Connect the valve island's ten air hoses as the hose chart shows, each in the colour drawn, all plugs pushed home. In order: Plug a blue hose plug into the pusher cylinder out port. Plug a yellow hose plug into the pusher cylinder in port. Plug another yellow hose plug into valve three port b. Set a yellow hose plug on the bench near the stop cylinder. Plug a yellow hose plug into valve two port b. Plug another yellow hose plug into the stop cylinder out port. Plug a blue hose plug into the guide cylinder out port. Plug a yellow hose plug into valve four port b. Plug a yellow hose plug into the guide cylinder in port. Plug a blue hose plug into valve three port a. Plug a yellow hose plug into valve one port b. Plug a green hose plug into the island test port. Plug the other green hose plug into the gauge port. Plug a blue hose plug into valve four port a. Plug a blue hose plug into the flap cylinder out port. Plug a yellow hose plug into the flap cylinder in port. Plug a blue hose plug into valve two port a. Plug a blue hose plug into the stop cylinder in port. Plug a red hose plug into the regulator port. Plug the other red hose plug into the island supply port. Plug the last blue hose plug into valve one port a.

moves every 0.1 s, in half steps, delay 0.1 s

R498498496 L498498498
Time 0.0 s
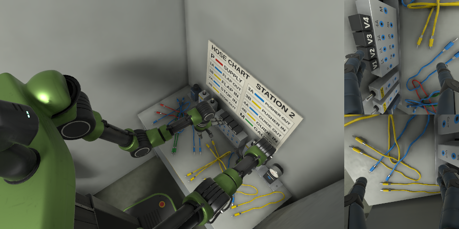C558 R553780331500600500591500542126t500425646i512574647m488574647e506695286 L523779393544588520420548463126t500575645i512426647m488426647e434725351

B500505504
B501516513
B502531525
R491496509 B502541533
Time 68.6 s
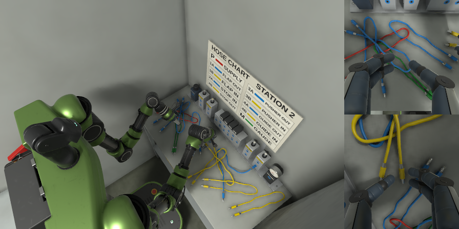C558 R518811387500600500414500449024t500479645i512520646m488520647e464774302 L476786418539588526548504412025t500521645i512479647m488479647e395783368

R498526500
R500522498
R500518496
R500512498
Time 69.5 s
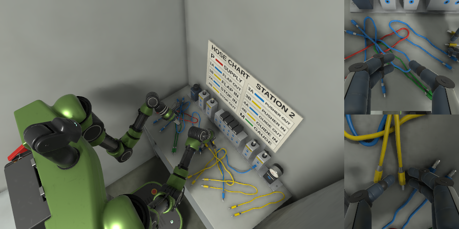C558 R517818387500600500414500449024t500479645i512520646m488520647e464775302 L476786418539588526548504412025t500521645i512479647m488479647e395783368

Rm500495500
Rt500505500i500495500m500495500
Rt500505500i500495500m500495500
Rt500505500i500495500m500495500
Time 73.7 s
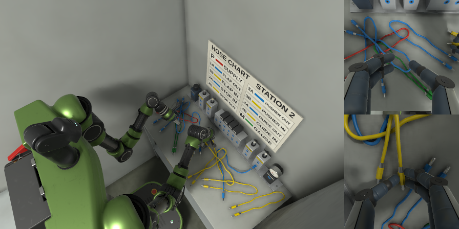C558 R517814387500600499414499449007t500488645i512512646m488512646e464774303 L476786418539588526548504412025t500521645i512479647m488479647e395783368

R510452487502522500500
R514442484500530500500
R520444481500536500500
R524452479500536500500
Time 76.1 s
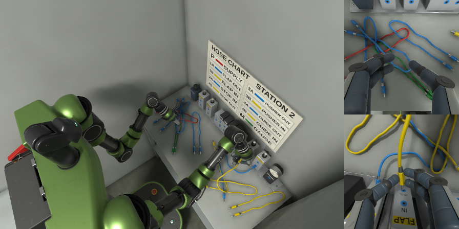C558 R560794350500600500426500567007t500488645i512512646m488512647e487764305 L476786418539588526548504412025t500521645i512479647m488479647e395783367

R554504467500532500500
R546504480500526498500
R535506490500520498500
R523504493500514498500
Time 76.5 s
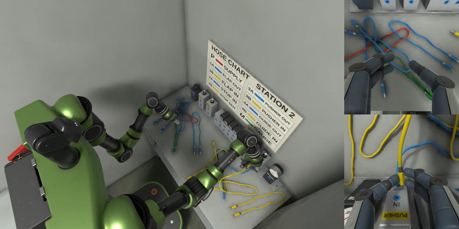C558 R571795344500600500442500582007t500488645i512512646m488512647e496759306 L476786418539588526548504412025t500521645i512479647m488479647e395783367

R511502495500508500500
hold
hold
hold
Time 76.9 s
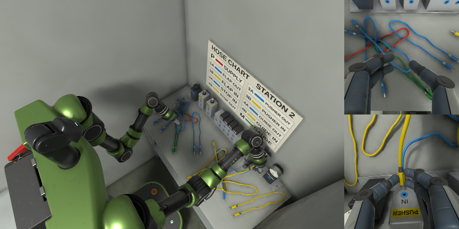C558 R574796343500600500446500584007t500488645i512512646m488512647e497757306 L476786418539588526548504412025t500521645i512479647m488479647e395783367

hold
R498498500
hold
R498498500
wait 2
R502500502503500496500
R505500505505498491500
R507500507
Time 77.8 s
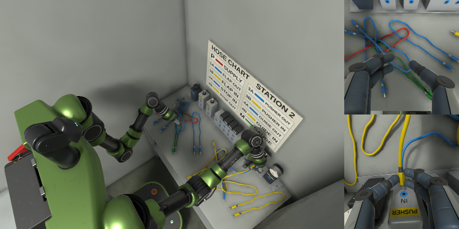C558 R574796344501600501446500584007t500488645i512512646m488512647e497757306 L476786418539588526548504412025t500521645i512479647m488479647e395783367

R507500507
R509498505
R506498503
R506498501
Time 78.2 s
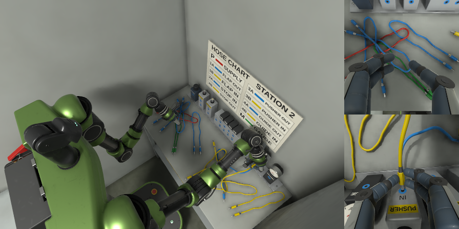C558 R576796345503600502446500584007t500488645i512512646m488512647e497757306 L476786418539588526548504412025t500521645i512479647m488479647e395783367

R504498501
R504498503
R504498503
R504498503
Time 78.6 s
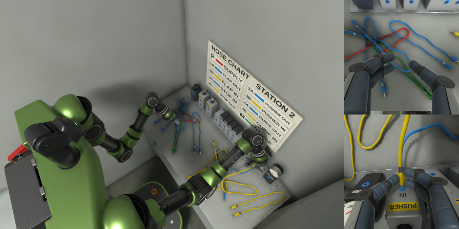C558 R577796346503600502446500584007t500488645i512512646m488511647e498756307 L476786418539588526548504412025t500521645i512479647m488479647e395783367

R504500503
R506500503
hold
hold
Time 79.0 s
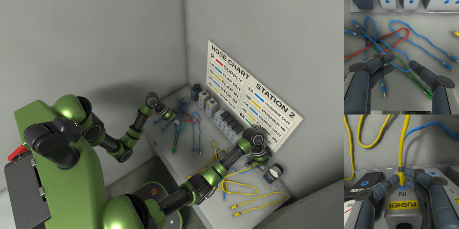C558 R578796346503600502446500584007t500488645i512512646m488511646e499755308 L476786418539588526548504412025t500521645i512479647m488479647e395783367

hold
hold
Rt500513494i500487494m500487494
R498500498i500488495m500488494
Rt500505498i500496498m500496498
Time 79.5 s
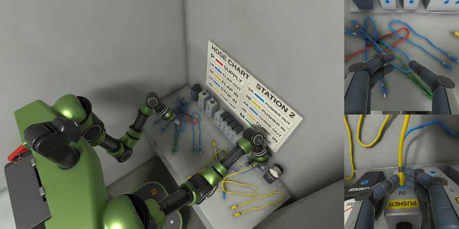C558 R578796347503600502446500584006t500488645i512512646m488511646e499755308 L476786418539588526548504412025t500521645i512479647m488479647e395783367

Rt500499500i500501500m500501500
Rt500498500i500502500m500503500
Rt500497500i500503500m500503500
Rt500497500i500503500m500503500
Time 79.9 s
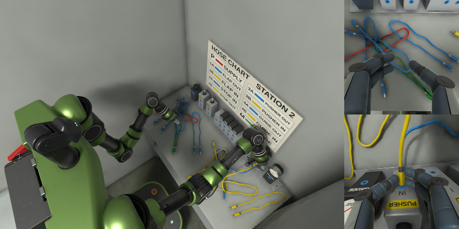C558 R578796347503600502446500584010t500486645i512513647m488513646e499755308 L476786418539588526548504412025t500521645i512479647m488479647e395783367

hold
R498498498t500499500
Rm500501500
R494498497502500500500t500499500m500501500
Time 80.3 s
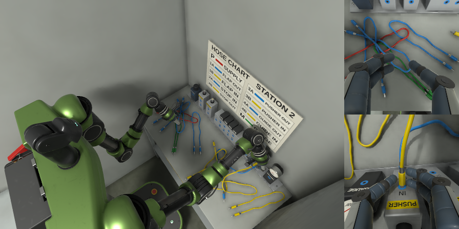C558 R578796347503600502446500584015t500483645i512516647m488516646e499755308 L476786418539588526548504412025t500521645i512479647m488479647e395783367

R489500493502498498500
R487500492
R487500492502498498500
R491498493
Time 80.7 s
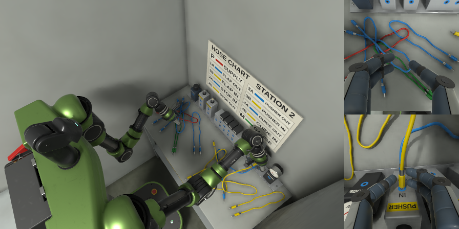C558 R576796346504600503445500583017t500483645i512516647m488516646e497757306 L476786418539588526548504412025t500521645i512479647m488479647e395783367

hold
hold
hold
Rt500504500i500495500m500495500
hold
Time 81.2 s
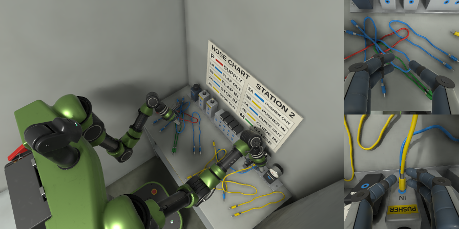C558 R576796345505600503445500583017t500482645i512516647m488516646e496758306 L476786418539588526548504412025t500521645i512479647m488479647e395783367

Rt500504500i500495500
Rt500504500i500495500m500500499
Rt500499500i500495500m500501500
Rt500505498i500495498m500495498
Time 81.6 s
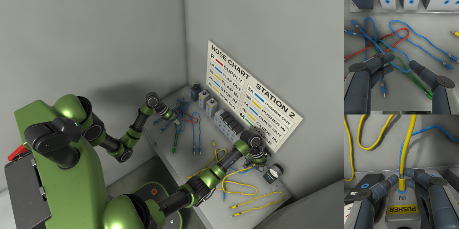C558 R576796345505600503445500583009t500486645i512512647m488513647e496758306 L476786418539588526548504412025t500521645i512479647m488479647e395783367

Rt500516492i500487494m500485495
Rt500526486i500480489m500478491
Rt500527484i500478488m500478489
Rt500526485i500479489
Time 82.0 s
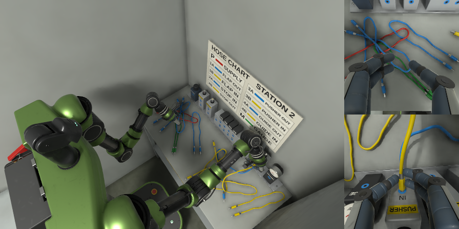C558 R576796345505600503445500583006t500488644i512510646m488511646e496758306 L476786418539588526548504412025t500521645i512479647m488479647e395783367

hold
hold
R498500498503498496500
R498500498505496491500
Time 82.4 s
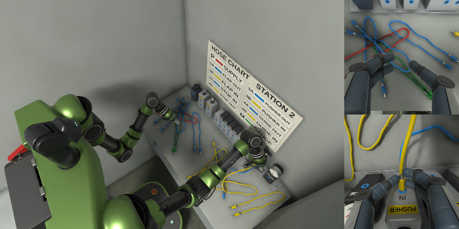C558 R576796345505600503445500583005t500488644i512509646m488511646e496758306 L476786418539588526548504412025t500521645i512479647m488479647e395783367

R498502496507496489500
R498502496507496491500
R502502498
R504500501
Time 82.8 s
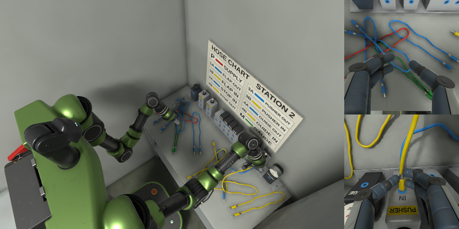C558 R576797345510599507443500582005t500488644i512509646m488511646e494761304 L476786418539588526548504412025t500521645i512479647m488479647e395783367

R504498503
R507498505
R507498505
R509498505
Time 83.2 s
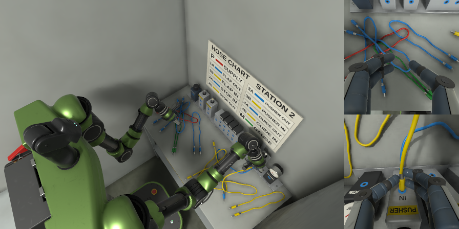C558 R576797345510599508442500582005t500488644i512510646m488511646e494761303 L476786418539588526548504412025t500521645i512479647m488479647e395783367

R509498505
R511498507
hold
R511496507
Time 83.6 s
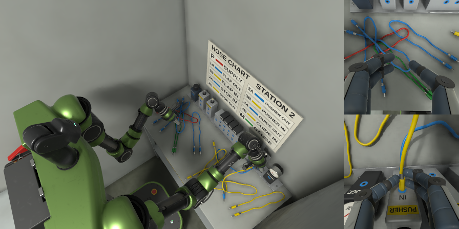C558 R577797345510599507442500582005t500488644i512510646m488511646e494760304 L476786418539588526548504412025t500521645i512479647m488479647e395783368

hold
hold
hold
R502498500
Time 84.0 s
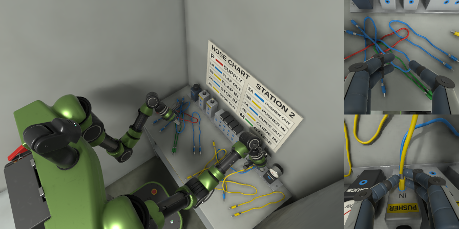C558 R577797346510599508442500582005t500488644i512510646m488511646e495760304 L476786418539588526548504412025t500521645i512479647m488479647e395783368

R500498498
R498498496
R496498497
hold
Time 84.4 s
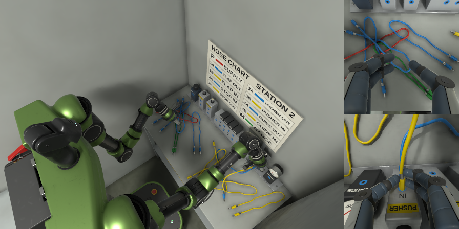C558 R577797346510599508442500582005t500488644i512510646m488511646e495760304 L476786418539588526548504412025t500521645i512479647m488479647e395783368

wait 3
Rt500523488i500481491m500481491
R498498498t500512495i500491496m500490496
Rt500499500i500503499m500501499
Rt500494502i500507501m500505501
Rt500493502i500507500m500505500
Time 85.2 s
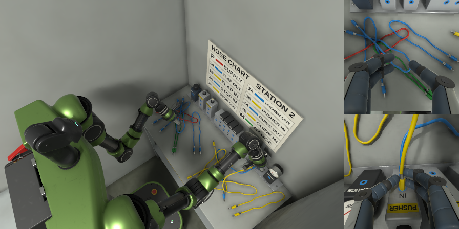C558 R577797346511599508442500582007t500488644i512511646m488512646e494761304 L476786418539588526548504412025t500521645i512479647m488479647e395783367

Rt500494502m500505501
Rt500498500i500502500m500502500
hold
Rm500499500
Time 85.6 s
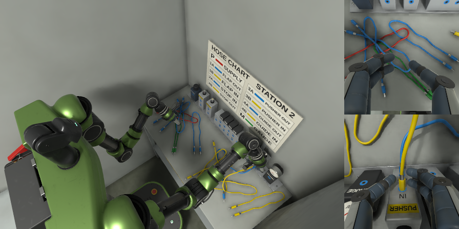C558 R577797346510599508442500582018t500482645i512517646m488517647e494761304 L476786418539588526548504412025t500521645i512479647m488479647e395783367

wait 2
R498480498501500496500
R492464499503498494500t500499500i500501500m500502500
R469450510503494496500
R445450525502488500500t500497500i500503500m500503500
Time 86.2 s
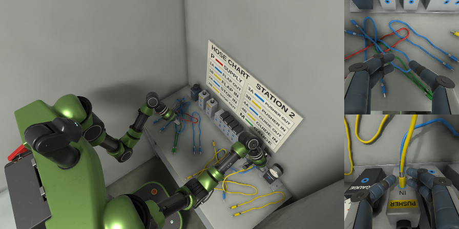C558 R577794346512599509442500582018t500482645i512517646m488517647e494761304 L476786418539588526548504412025t500521645i512479647m488479647e395783367

R423462544498480502500
R414478557496474502500
R414492567495468505500
R416502571495464507500
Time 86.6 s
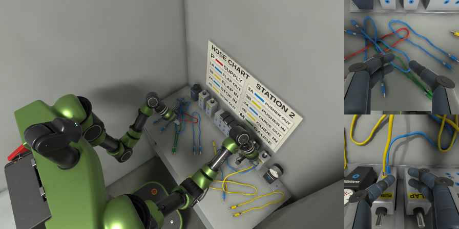C558 R565787353511599510434500575024t500479645i512520647m488520647e488764306 L476786418539588526548504412025t500521645i512479647m488479647e395783367

R422508568495460507500
R425514564493458507500
R431518561493458505500
R437524558493460505500
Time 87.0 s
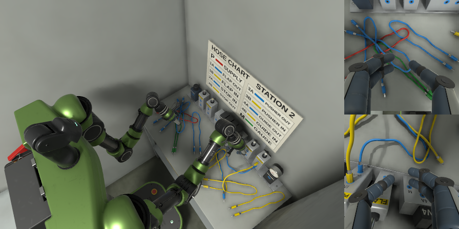C558 R549789367505600507416500554024t500479645i512520647m488520647e480765310 L476786418539588526548504412025t500521645i512479647m488479647e395783368

R442526556493460505500
R446528551492460503500
R452530550494458503500
R456532548494458503500
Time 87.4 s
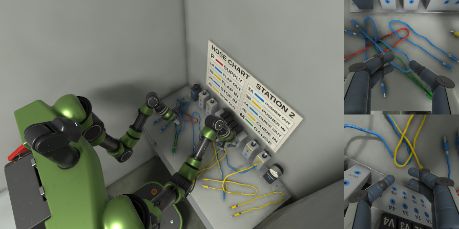C558 R540793376501600503406500534024t500479645i512520647m488520647e477765312 L476786418539588526548504412025t500521645i512479647m488479647e395783367

R461536543496458502500
R465540541498460500500
R474544532500464500500
R479544525502468500500
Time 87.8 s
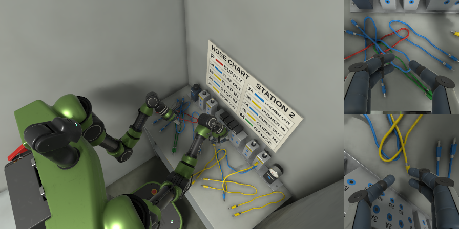C558 R533800385499600500400500508024t500479645i512520647m488520647e473766314 L476786418539588526548504412025t500521645i512479647m488479647e395783367

R486538516502476500500
R489530511502484500500
R495518505
R498508500500496500500
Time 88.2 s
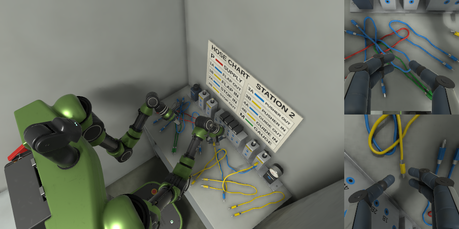C558 R530807389500600500400500492024t500479645i512520647m488520647e471767313 L476786418539588526548504412025t500521645i512479647m488479647e395783367

hold
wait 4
R500498496
hold
hold
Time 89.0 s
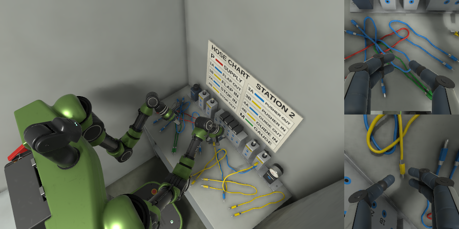C558 R529808389500600500400500490024t500479645i512520647m488520647e471767313 L476786418539588526548504412025t500521645i512479647m488479647e395783367

hold
R499502494498500500500
R499508490496500499500
R498516486492502499500
R498522484490502499500
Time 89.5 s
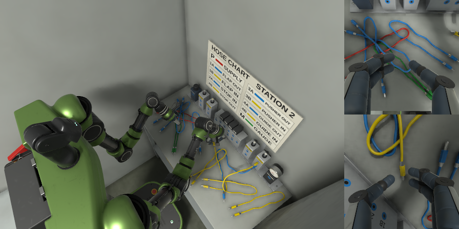C558 R529809388500600498400500490024t500479645i512520647m488520647e471767313 L476786418539588526548504412025t500521645i512479647m488479647e395783368

R498526484492502499500
R499528488
R499526492
R500522496
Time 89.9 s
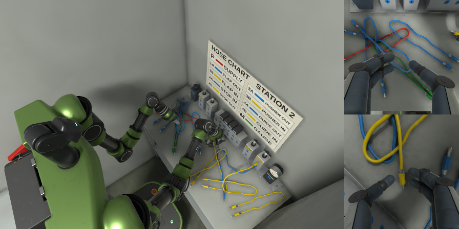C558 R529814386500600493400500491024t500479645i512520647m488520647e471767312 L476786418539588526548504412025t500521645i512479647m488479647e395783368

R500516498
R500512500
hold
hold
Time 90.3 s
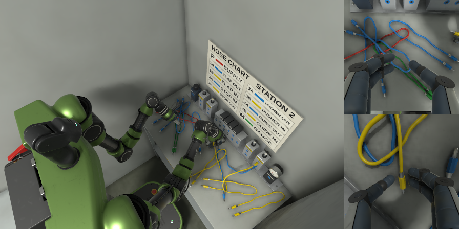C558 R529817386500600493400500491024t500479645i512520647m488520647e471768312 L476786418539588526548504412025t500521645i512479647m488479647e395783368

hold
Rt500504500i500495500m500495500
hold
Rt500504500i500495500
Rt500504500i500495500m500495500
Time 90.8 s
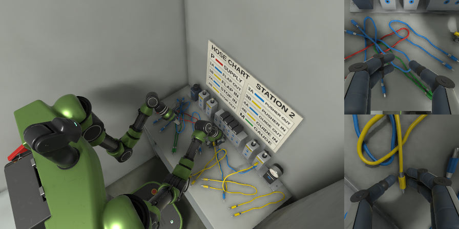C558 R529817386500600494400500491017t500482645i512516647m488516646e471768312 L476786418539588526548504412025t500521645i512479647m488479647e395783368

Rt500504500i500495500m500496500
Rt500504500i500495500m500496500
Rt500504500i500495500m500496500
Rt500499500i500495500m500501500
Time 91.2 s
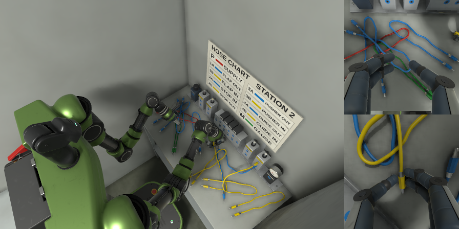C558 R529817386500600494400500491009t500486645i512511647m488513646e471768312 L476786418539588526548504412025t500521645i512479647m488479647e395783368

Rt500503499i500497499m500498499
Rt500510496i500493497m500493498
Rt500517492i500488494m500488495
Rt500517492i500487494m500487495
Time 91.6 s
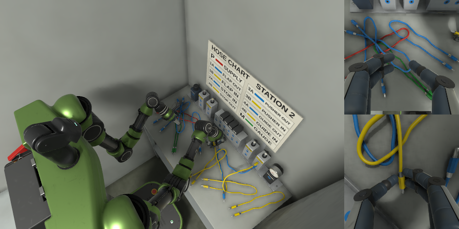C558 R529817386500600494400500491007t500487645i512510647m488512646e471768312 L476786418539588526548504412025t500521645i512479647m488479647e395783368

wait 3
R500498498
R500494498
R500488498
R500480498
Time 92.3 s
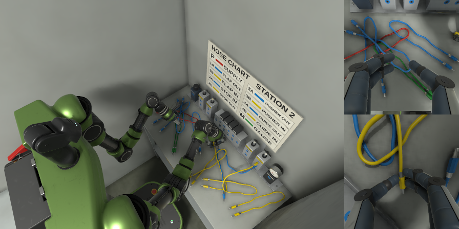C558 R529817386500600493400500491006t500488644i512510647m488512646e471768312 L476786418539588526548504412025t500521645i512479647m488479647e395783368

R498476498
R498482498
R498490498498500500500
R500496498
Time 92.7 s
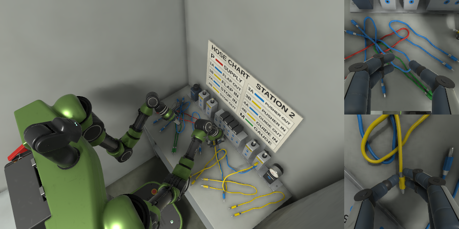C558 R529814386500600494400500491006t500488644i512510647m488512646e471767312 L476786418539588526548504412025t500521645i512479647m488479647e395783368

hold
hold
hold
R500496498502504500500
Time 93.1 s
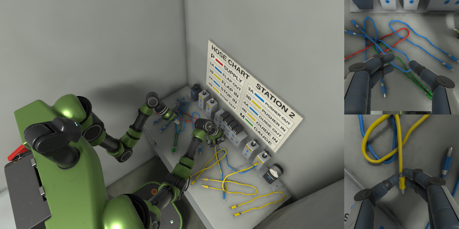C558 R529814386500600493400499491006t500488644i512510647m488512646e471767313 L476786418539588526548504412025t500521645i512479647m488479647e395783368

R502492502502510502500
R504486503504518503500
R507482507505526505500
R509480507505530507500
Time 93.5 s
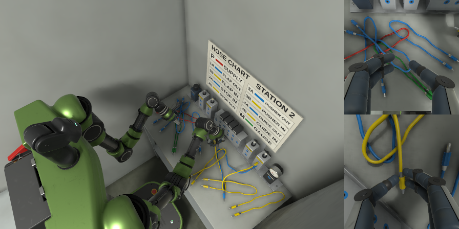C558 R530812387498600494400498499006t500488644i512510647m488512646e472766314 L476786418539588526548504412025t500521645i512479647m488479647e395783368

R509480507505530507500
R509484507505530505500
R509488505507530505500
R508492503507530505500
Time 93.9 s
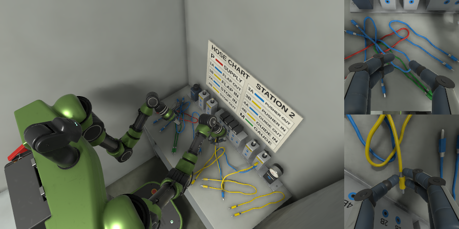C558 R531810389493600498402494518006t500488644i512510647m488512646e475763317 L476786418539588526548504412025t500521645i512479647m488479647e395783368

R508494503507530505500
R508496501505530505500
R508494501505530505500
R508494501507530505500
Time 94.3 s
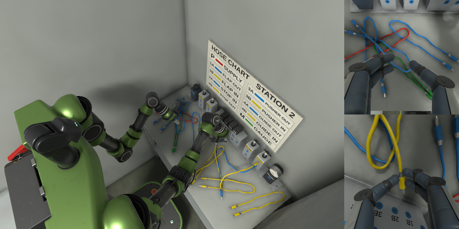C558 R533809390490599504407490536006t500488644i512510647m488512646e477760319 L476786418539588526548504412025t500521645i512479647m488479647e395783367

R508496501507530505500
R510496499507530505500
R512496499507530505500
R512498499507530505500
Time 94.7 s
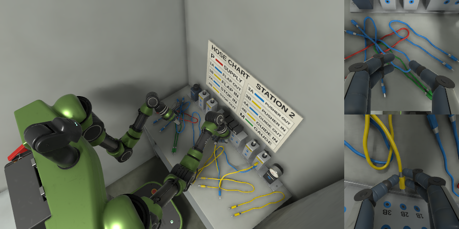C558 R535808390489599510416485552006t500488644i512510647m488512646e480758321 L476786418539588526548504412025t500521645i512479647m488479647e395783367

R512498499505530505500
R512498500505532505500
R510498501504532503500
R510498501504530503500
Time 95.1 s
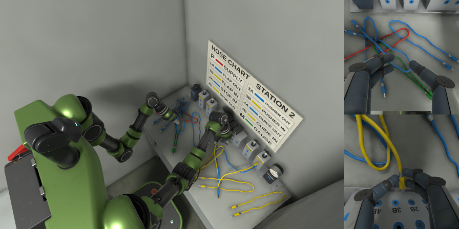C558 R537808391488598516428480567006t500488644i512510647m488512646e483756322 L476786418539588526548504412025t500521645i512479647m488479647e395783367

R510500501504530503500
R510498501504526503500
R508500499502524504500
R506500499502518502500
